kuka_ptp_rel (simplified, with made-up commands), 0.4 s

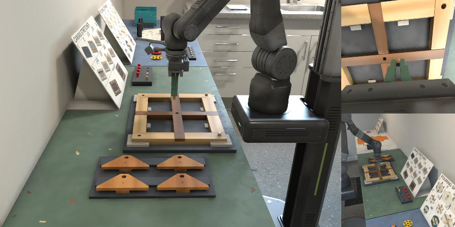R joints -23 24 110 -1 47 24, 414 79 944, 1 -1 -100, 0 -100 1, 9. Torso joints 455. Base. Camera 468 1238 1396, -3 -91 -42, -100 3 2

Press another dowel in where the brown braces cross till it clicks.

PTP_REL {A1 -6.22, A2 1.80, A3 0.57, A4 -0.05, A5 -2.34, A6 6.27}
GRIP(0.0)
